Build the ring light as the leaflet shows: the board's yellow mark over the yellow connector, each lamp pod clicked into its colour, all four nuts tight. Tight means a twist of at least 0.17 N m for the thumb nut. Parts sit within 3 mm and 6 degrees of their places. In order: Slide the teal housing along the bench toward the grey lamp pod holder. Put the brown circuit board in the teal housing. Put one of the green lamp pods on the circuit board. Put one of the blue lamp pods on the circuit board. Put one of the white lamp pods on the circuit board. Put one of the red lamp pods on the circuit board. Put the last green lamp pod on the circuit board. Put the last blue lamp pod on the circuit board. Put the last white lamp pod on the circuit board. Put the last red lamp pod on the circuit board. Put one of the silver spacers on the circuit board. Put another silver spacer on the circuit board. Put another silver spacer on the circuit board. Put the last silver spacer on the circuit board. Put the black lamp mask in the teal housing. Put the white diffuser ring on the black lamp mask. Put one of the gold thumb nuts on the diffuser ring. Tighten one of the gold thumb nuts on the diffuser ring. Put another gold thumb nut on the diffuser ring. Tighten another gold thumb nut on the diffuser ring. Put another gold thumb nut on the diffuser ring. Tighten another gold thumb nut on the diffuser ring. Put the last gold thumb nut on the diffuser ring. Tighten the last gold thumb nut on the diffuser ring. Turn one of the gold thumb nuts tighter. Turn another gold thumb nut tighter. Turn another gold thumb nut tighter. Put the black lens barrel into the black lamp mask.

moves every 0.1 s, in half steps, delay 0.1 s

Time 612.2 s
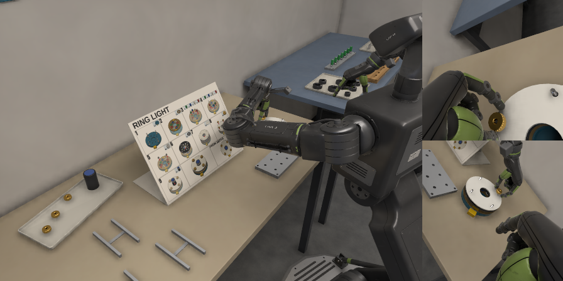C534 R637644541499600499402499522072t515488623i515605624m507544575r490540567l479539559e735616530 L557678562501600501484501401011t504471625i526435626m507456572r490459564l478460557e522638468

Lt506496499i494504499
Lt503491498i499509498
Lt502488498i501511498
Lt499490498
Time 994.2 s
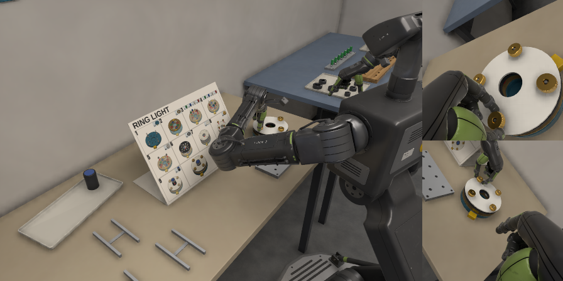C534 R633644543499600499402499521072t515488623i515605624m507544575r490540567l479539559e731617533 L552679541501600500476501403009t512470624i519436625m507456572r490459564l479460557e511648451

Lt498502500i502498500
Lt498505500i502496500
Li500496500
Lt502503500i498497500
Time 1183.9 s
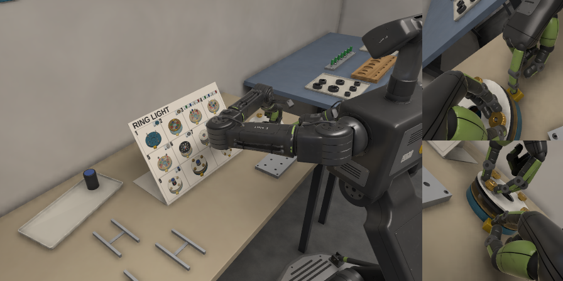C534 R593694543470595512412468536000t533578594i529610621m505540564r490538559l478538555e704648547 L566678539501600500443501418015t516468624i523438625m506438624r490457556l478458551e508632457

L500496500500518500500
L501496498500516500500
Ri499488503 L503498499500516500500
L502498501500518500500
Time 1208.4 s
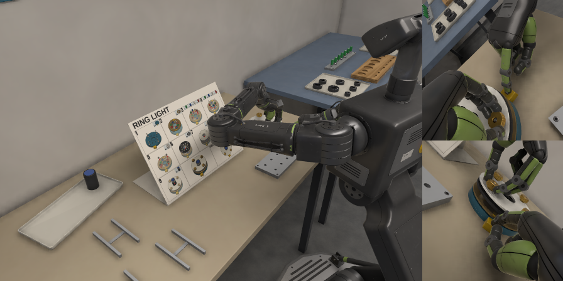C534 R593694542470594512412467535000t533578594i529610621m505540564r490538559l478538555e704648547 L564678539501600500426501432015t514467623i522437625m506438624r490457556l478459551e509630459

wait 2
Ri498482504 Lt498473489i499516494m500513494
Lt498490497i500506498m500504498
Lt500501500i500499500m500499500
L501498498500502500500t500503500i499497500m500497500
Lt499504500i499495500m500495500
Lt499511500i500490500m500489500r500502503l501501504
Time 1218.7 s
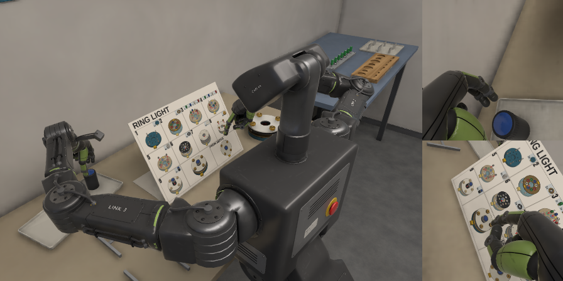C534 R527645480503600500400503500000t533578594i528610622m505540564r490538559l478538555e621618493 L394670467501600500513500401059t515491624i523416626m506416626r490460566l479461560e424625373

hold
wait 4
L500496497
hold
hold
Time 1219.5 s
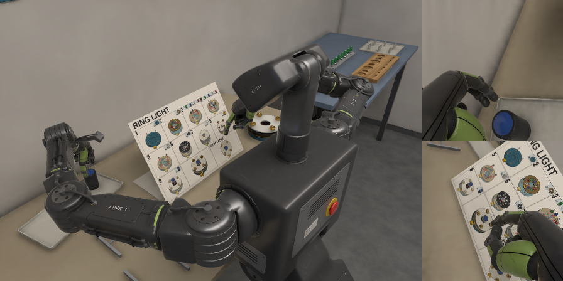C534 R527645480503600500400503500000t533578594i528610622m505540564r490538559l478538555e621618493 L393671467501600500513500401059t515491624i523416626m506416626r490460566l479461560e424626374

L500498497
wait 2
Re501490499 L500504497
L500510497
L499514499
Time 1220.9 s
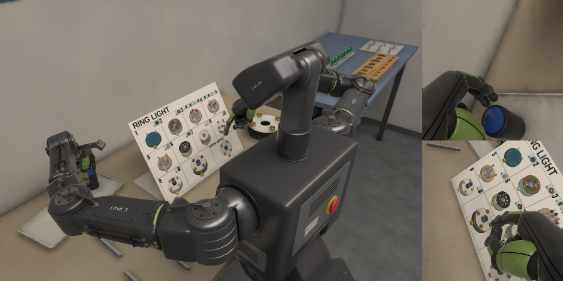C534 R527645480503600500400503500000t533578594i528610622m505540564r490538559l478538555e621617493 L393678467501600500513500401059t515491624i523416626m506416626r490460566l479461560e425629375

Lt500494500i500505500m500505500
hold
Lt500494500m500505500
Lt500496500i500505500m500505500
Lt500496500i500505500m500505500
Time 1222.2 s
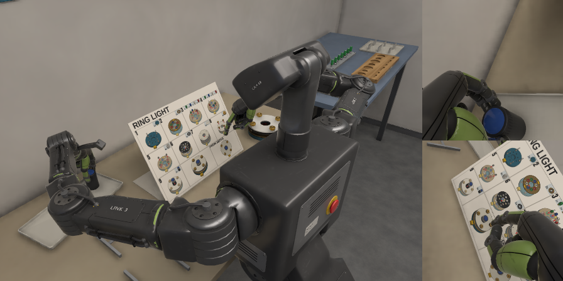C534 R527645480503600500400503500000t533578594i528610622m505540564r490538559l478538555e621617493 L393678467501600500513500401037t515481624i524429625m506429625r490460565l479461559e425628374

Lt501487498i499507499m500507498r500500497
Ll501499498
Li499508499r500500497l500500498
Ll500500498
Lt501486497r500499497l500500498
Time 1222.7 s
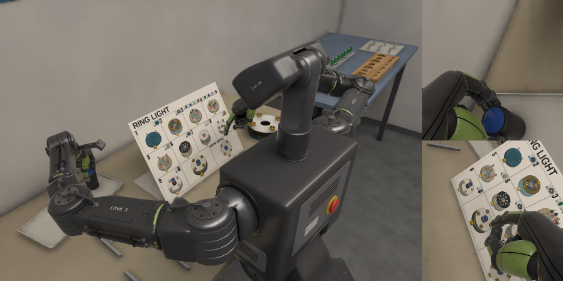C534 R527645480503600500400503500000t533578594i528610622m505540564r490538559l478538555e621617493 L393678467501600500513500401036t515480624i524429626m507430625r490460560l479460555e425629374

Lm499507498l500499498
L501494499i499508498r500499498l500499498
L501488499
L500480497m500507498r500499498l500499498
L500474497
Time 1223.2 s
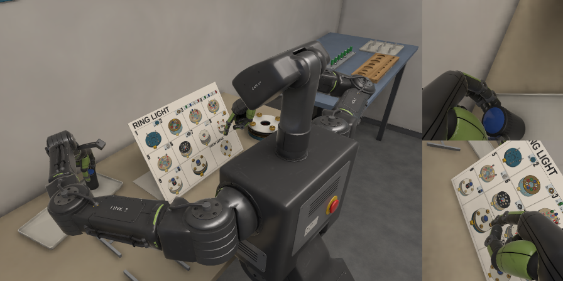C534 R527645480503600500400503500000t533578594i528610622m505540564r490538559l478538555e621617493 L393677467501600500513500401035t515480624i524429626m506430625r490459557l479459552e425628375

L501472499
L504472499r499498499
L506474494
L510474487
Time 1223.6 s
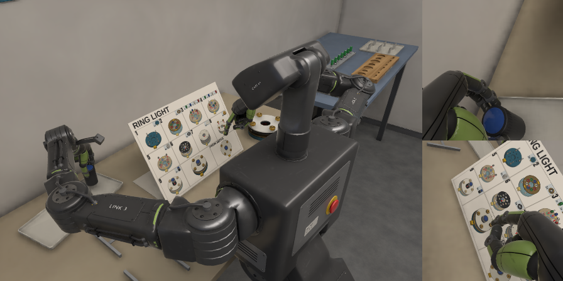C534 R527645480503600500400503500000t533578594i528610622m505540564r490538559l478538555e621617493 L393672467501600500513500401035t515480624i524429626m506430625r490458556l478459551e425626374

L518470479
L530464470
L538462465e489480452
L542468460500502500500
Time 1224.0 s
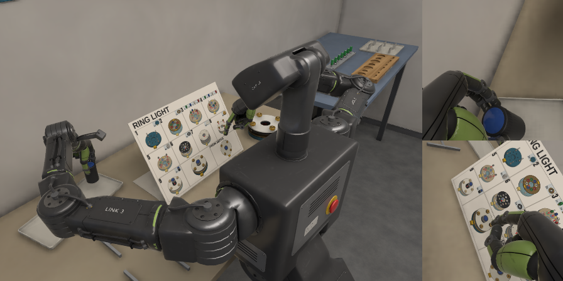C534 R526645480503600500400503500000t533578594i528610622m505540564r490538559l478538555e621617493 L397666463500600500513500401035t515480624i524429626m506430625r490457555l478459551e423624368

L548476455500504500500
L557484446499506499500
L562486441499508499500
L564492439500508500500e499494434
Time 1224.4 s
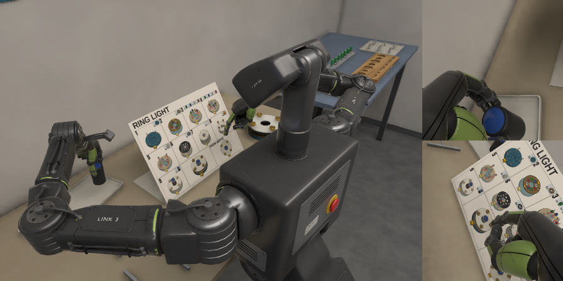C534 R527645480503600500400503500000t533578594i528610622m505540564r490538559l478538555e621616493 L407661454500600500510500401035t515480624i524429626m506430625r490457555l478459551e421621355

L564494439501508499500
L567494439500510497500
L568492441499510499500
L567494439499508499500
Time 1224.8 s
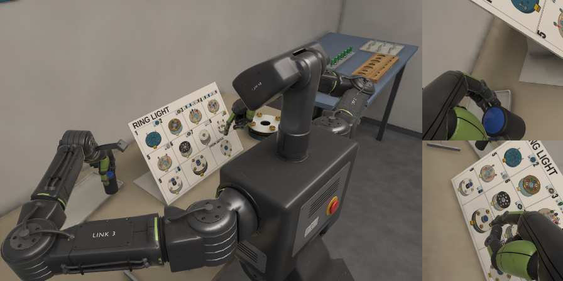C534 R527645480503600500400503500000t533578594i528610622m505540564r490538559l478538555e621617493 L422660440500600501504501400035t515480624i524430626m506430625r490457555l478459551e421621340

L567494439499508499500
L565494441499510499500e513492448
L559494446500508500500
L550494453500506500500
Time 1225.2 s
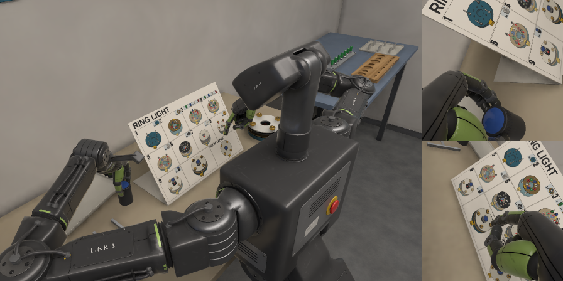C534 R526645480503600500400503500000t533578594i528610622m505540564r490538559l478538555e621617493 L436659427500600501497501400035t515480624i524430626m506430625r490457555l478459551e423620328

L538496465499506499500
L525496477
L514498489
hold
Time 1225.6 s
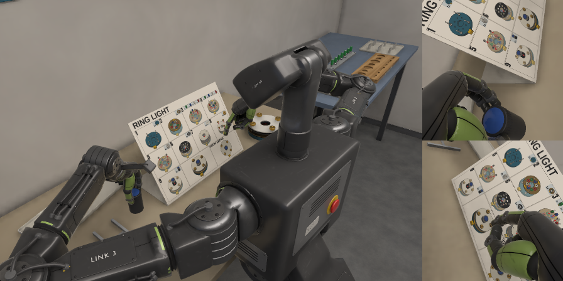C534 R527645480503600500400503500000t533578594i528610622m505540564r490538559l478538555e621616493 L445659419500600501494501400035t515480624i524430626m506430625r490457555l478459551e426619321

hold
Lt500485497
hold
B497497499
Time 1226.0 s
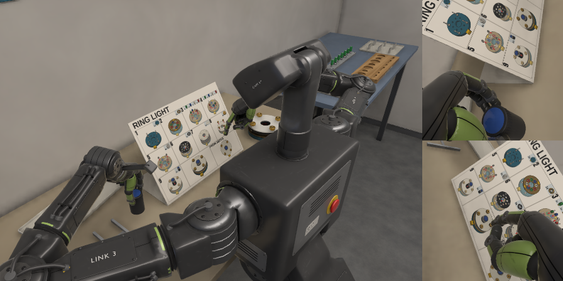C534 R526645480503600500400503500000t533578594i528610622m505540564r490538559l478538555e621616493 L445659419500600500494500400035t515480624i524430626m506430625r490457555l478459551e426619321

B488489497
B476478494
B468470492
B466467491
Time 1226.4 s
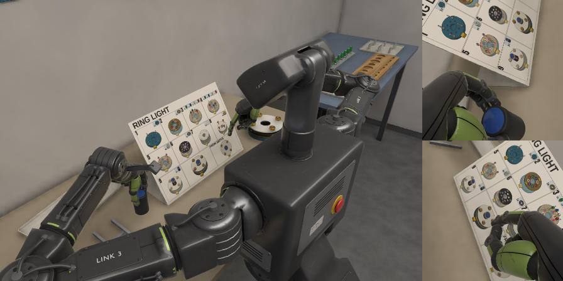C534 R532645479504600500400504501000t533578594i528610622m505540564r490538559l478538555e630616492 L451660419501600500493500400035t515480624i524430626m506430625r490457555l478459551e432619322

B469471492
B478480495
L484504499 B491491498
B501494498
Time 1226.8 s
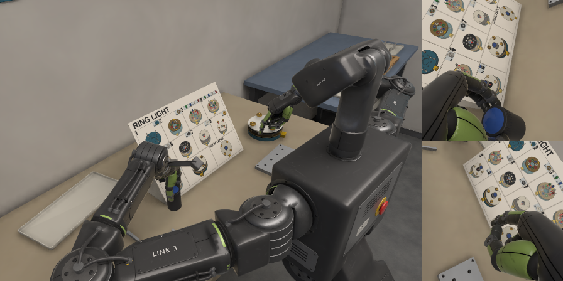C534 R557645479502600500400502503000t533578594i528610622m505540564r490538559l478538555e650616489 L474658421499600500490500400035t515480624i524430626m506430625r490457555l478459551e449619324

B505488496
B506478493
B507468490
B508459488
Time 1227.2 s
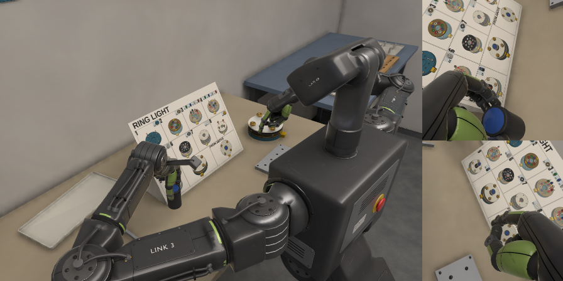C534 R557645483504600500400504504000t533578594i528610622m505540564r490538559l478538555e654616493 L473660426501600501489501401035t515480624i524430626m506430625r490457555l478459551e451619330

B510452486
B511446484
B512443482
B513440481
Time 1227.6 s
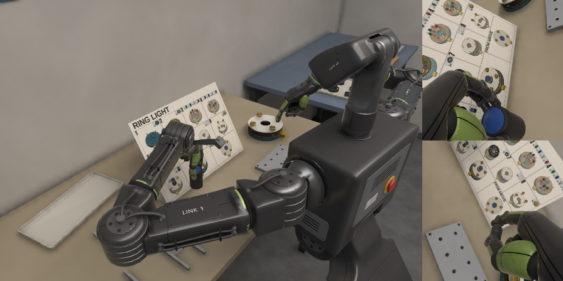C534 R576645501503600500400503509000t533578594i528610622m505540564r490538559l478538555e672616506 L490659447500600500485500401035t515480624i524430626m506430625r490457555l478459551e462619352

B513439481
B513439482
B513441482
B512444483
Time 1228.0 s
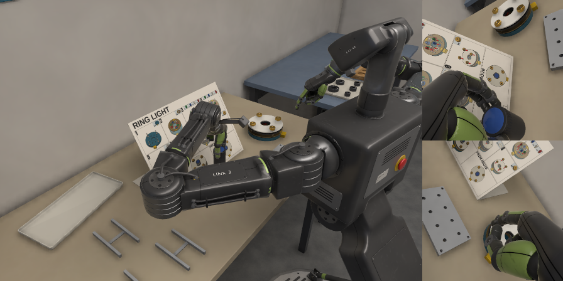C534 R599645523503600499401503514000t533578594i528610622m505540564r490538559l478538555e694616523 L510659475500600500479500402035t515480624i524430626m506430625r490457555l478459551e476619381

B511449484
B509455486
B508463488
B506471491
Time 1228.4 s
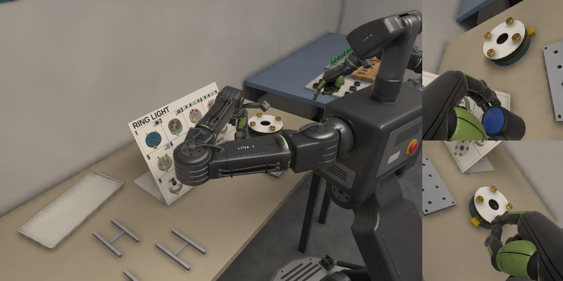C534 R620645541503600499402503519000t533578594i528610622m505540564r490538559l478538555e715616535 L528659497500600500475500403035t515480624i524430626m506430625r490457555l478459551e490619404

B504480494
B502489497
hold
hold
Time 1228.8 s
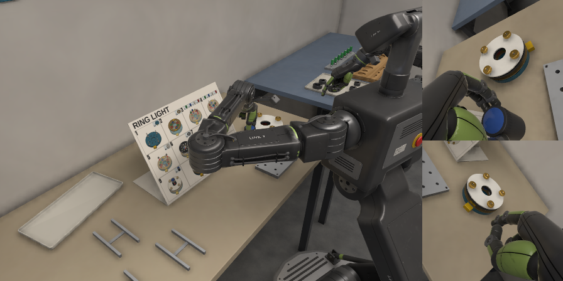C534 R629645548503600499402503521000t533578594i528610622m505540564r490538559l478538555e723616541 L536659505500600500473500404035t515480624i524430626m506430625r490457555l478459551e496619413

hold
hold
hold
hold
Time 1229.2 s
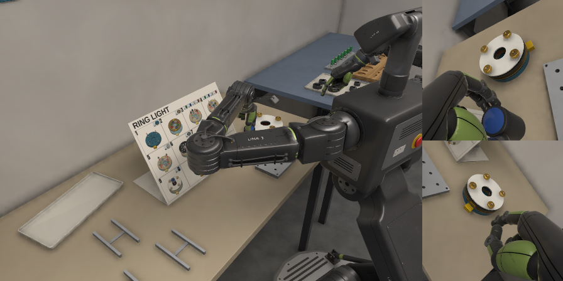C534 R628645547503600499402503521000t533578594i528610622m505540564r490538559l478538555e724616540 L536659505501600500473500404035t515480624i524430626m506430625r490457555l478459551e496619414

hold
hold
L502498504t502485497m501506499
L507498514500502500500
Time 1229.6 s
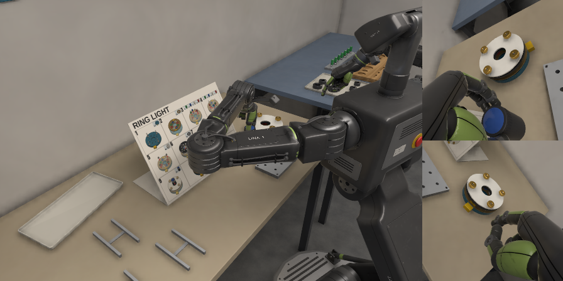C534 R629645547503600499402503521000t533578594i528610622m505540564r490538559l478538555e724616540 L536659505500600500473500404035t515480624i524430626m506430625r490457555l478459551e496619414

L515496529500504500500
L522496540500504500500
L527496553500504500500
L529498562500506500500
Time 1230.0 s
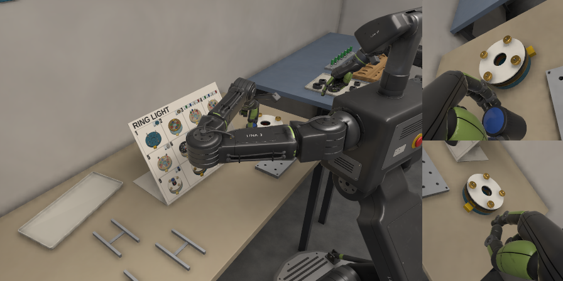C534 R628645547503600499402503521000t533578594i528610622m505540564r490538559l478538555e724616540 L539659511501600500471500404035t515480624i524429626m507430626r490457555l478459551e495620422

L532498566502506501500
L532496566502506501500
L533494564502508501500
L531494563501508498500e517494573
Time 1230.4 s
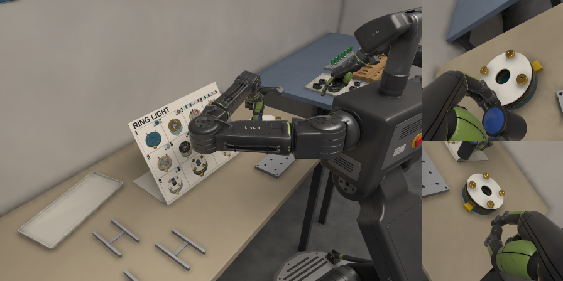C534 R628645548503600499402503521000t533578594i528610622m505540564r490538559l478538555e724616540 L546659526500600500466500406035t515480624i524429626m507430626r490457555l478459551e496621439

L533496564501506498500
L533498564502506501500
L534500562502506501500
L533498559503506499500
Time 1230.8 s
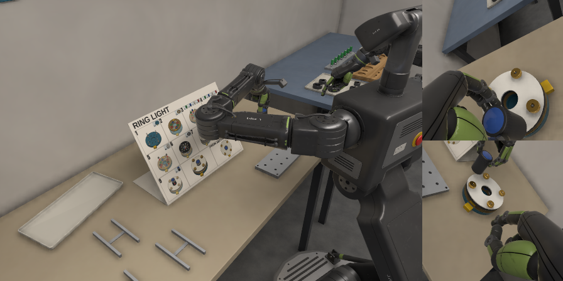C534 R629645548503600499402503521000t533578594i528610622m505540564r490538559l478538555e724615540 L553659540501600500461500408035t515480624i524429626m507430626r490457555l478459551e501620455

L527498551503506499500
L519500541500504500500
L511504524
L505510510502502501500
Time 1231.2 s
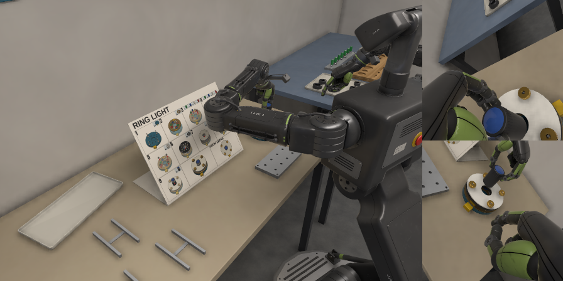C534 R629645548503600499402503521000t533578594i528610622m505540564r490538559l478538555e724616540 L559659552501600500457500410035t515480624i524429626m507430626r490457555l478459551e507621467

L503516502
L501518498
L499516497
L498510499
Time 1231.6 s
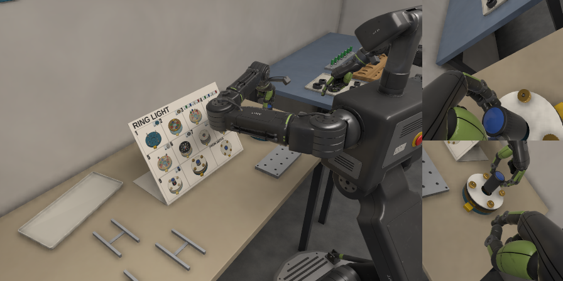C534 R629645547503600499402503521000t533578594i528610622m505540564r490538559l478538555e724616540 L560663554500600500456500410035t515480624i524429626m507430626r490457555l478459551e508623469

L498504499
hold
hold
hold
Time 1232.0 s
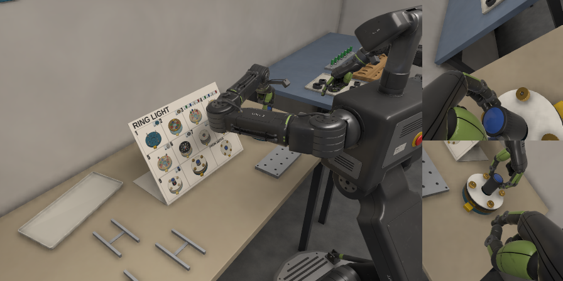C534 R629645548503600499402503521000t533578594i528610622m505540564r490538559l478538555e724616540 L560665555500600500456500410035t515480624i524429626m507430626r490457555l478459551e508624469

L498498496
L497500498502500501500
L497500498
L497500498502500501500
L497502498
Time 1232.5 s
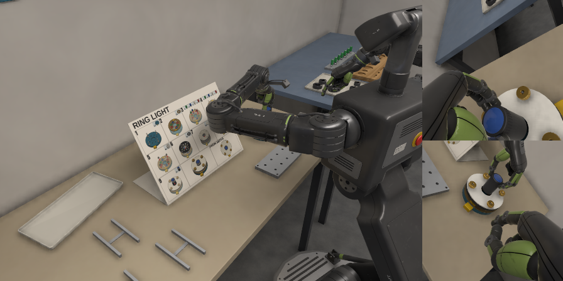C534 R629645548503600499402503521000t533578594i528610622m505540564r490538559l478538555e724616540 L559666555500600501456501410035t515480624i524429626m507430626r490457555l478459551e508624469

L499502497
L499502497
L502502497e498496499
L502502497
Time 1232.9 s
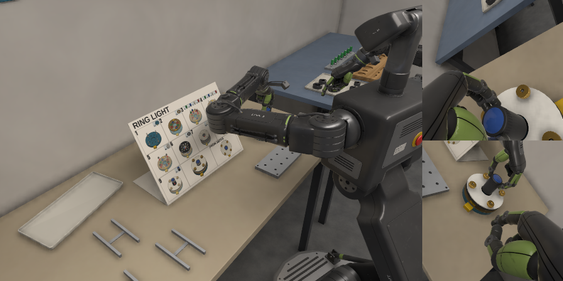C534 R629645548503600499402503521000t533578594i528610622m505540564r490538559l478538555e724616540 L559667555499600501456501410035t515480624i524429626m507430626r490457555l478459551e508625468

L499502497
L499500497
L502504497
L502504497
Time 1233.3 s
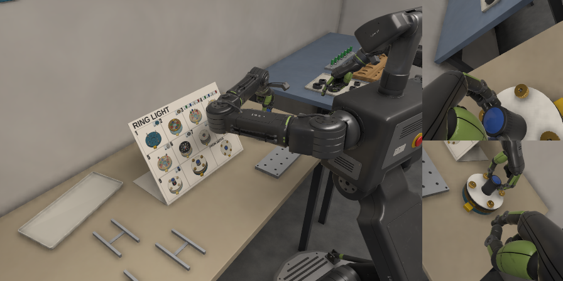C534 R629645548503600499402503521000t533578594i528610622m505540564r490538559l478538555e724616540 L559668555499600501456501410035t515480624i524429626m507430626r490457555l478459551e508625468

L499506497
L499506497t503485497m499507497
L499506497
L499508497
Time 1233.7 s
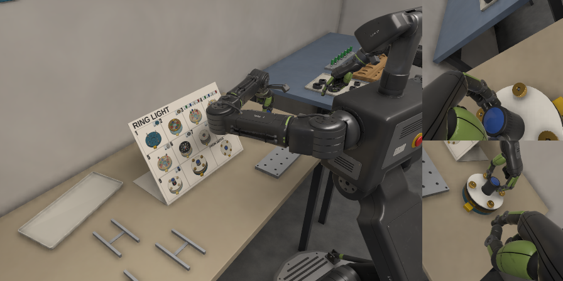C534 R629645548503600499402503521000t533578594i528610622m505540564r490538559l478538555e724616540 L559670555499600501456501410035t516480624i524429626m506430626r490457555l478459551e508626468

L499508497
L499506497t500485497m500506498
L499506497
L498506496
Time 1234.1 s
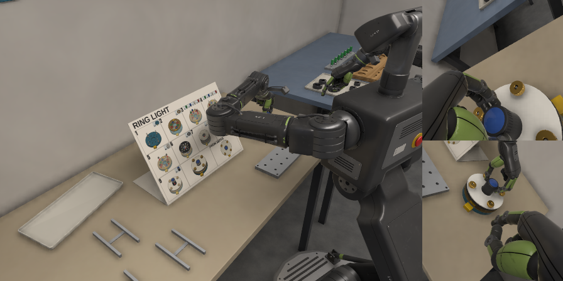C534 R629645548503600499402503521000t533578594i528610622m505540564r490538559l478538555e724616540 L559672555499600501456501410035t517480624i524429626m506431625r490457555l478459551e508627468

L498506496
L499506497
L499506497
L499506497
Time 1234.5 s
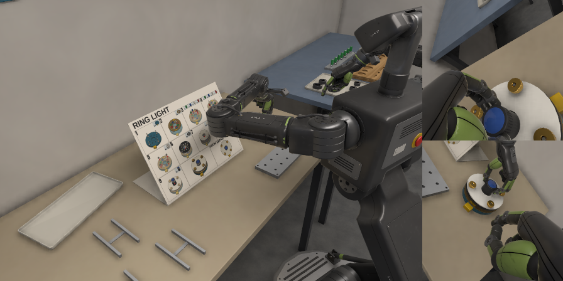C534 R629645548503600499402503521000t533578594i528610622m505540564r490538559l478538555e724616540 L559674555499600501456501410035t517480624i524429626m506431625r490457555l478459551e508628468

L499506497t499485497
L499506497
L499508497
L499506497
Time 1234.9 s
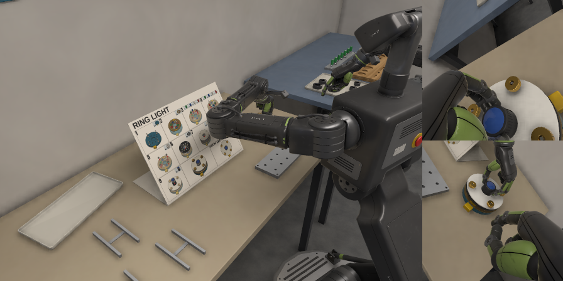C534 R629645548503600499402503521000t533578594i528610622m505540564r490538559l478538555e724616540 L559676555499600501456501410035t515480624i524430626m506430625r490457555l478459551e508629468

L499504497
L499502497
hold
hold
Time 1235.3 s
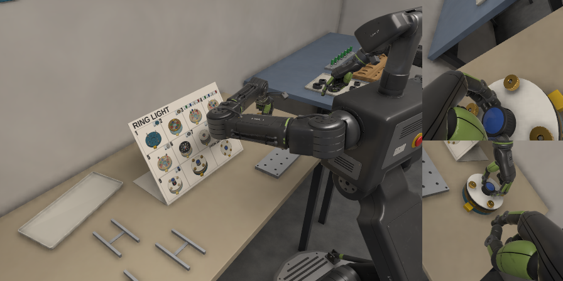C534 R629645548503600499402503521000t533578594i528610622m505540564r490538559l478538555e724616540 L559678555499600501456501410035t515480624i524430626m506430625r490457555l478459551e508630468

L500500496
L500502496
hold
L498504496
hold
L499506497
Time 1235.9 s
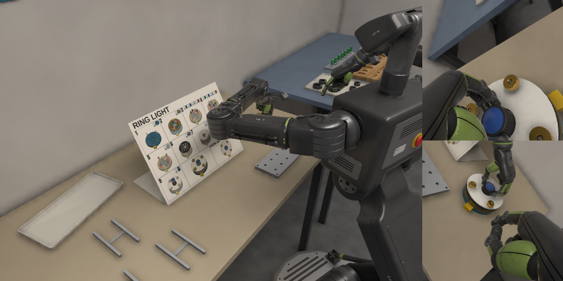C534 R629645547503600499402503521000t533578594i528610622m505540564r490538559l478538555e724616540 L559678555499600502456501410035t515480624i524430625m506430625r490457555l478459551e508630468

hold
L499508494
hold
L499510497
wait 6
L498506496
L499504497
L499502497
L499500497
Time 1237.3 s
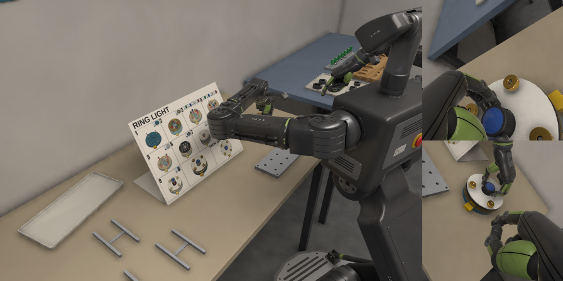C534 R629645548503600499402503521000t533578594i528610622m505540564r490538559l478538555e724616540 L559678555499600501456501410035t515480624i524430625m506430625r490457555l478459551e509630468

L499498497t502485497m501506499
hold
L499496497
hold
L499496497
L499494494
hold
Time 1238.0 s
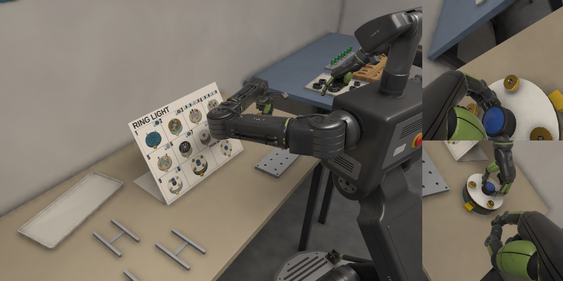C534 R629645548503600499402503521000t533578594i528610622m505540564r490538559l478538555e724616540 L559678555499600501456501410035t515480624i524430625m507430626r490457555l478459551e508630468

L499496497
hold
hold
L499496497
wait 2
L499498497t502479495i498511497m499509497
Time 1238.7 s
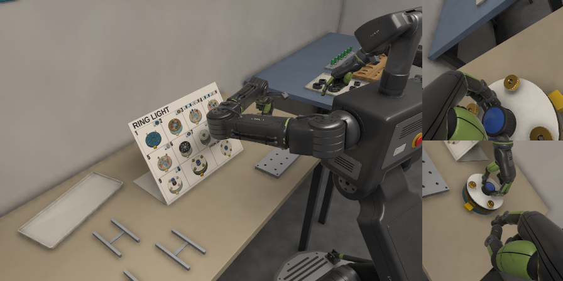C534 R629645548503600499402503521000t533578594i528610622m505540564r490538559l478538555e724616540 L559677555499600501456501410035t515480624i524430625m507430626r490457555l478459551e508630468

L499500497t503477494i498512497m499510497
L500502496
L500502496
L499504497t502477494
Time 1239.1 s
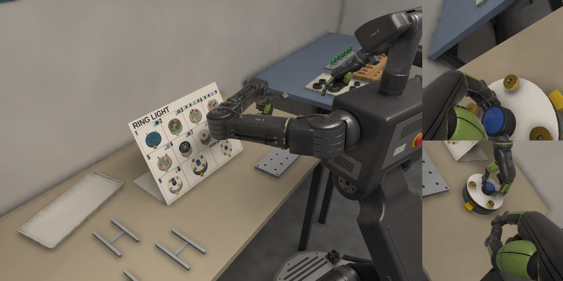C534 R629645547503600499402503521000t533578594i528610622m505540564r490538559l478538555e724616540 L559678555499600502456501410034t516479624i523430625m506430626r490457555l478459551e508630468

L499508497
hold
L499512497
L499514497
L499516497
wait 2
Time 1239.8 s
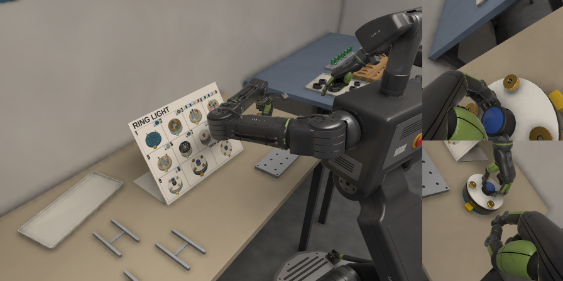C534 R629645547503600499402503521000t533578594i528610622m505540564r490538559l478538555e724616540 L559678555499600502456502410034t516479624i523430625m506431625r490457555l478459551e509631468

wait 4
L499510494
L499506494
L498500496498498499500
L499496497500496500500
L499496497500490500500e498492499
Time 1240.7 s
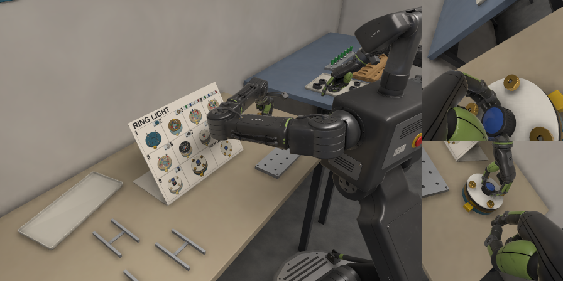C534 R629645548503600499402503521000t533578594i528610622m505540564r490538559l478538555e724616540 L559678555500600501457501410034t516479624i523430625m506430625r490457555l478459551e508630468

L499496497500484500500
L499498497500476500500
L500498496500470500500
L499498497501468498500
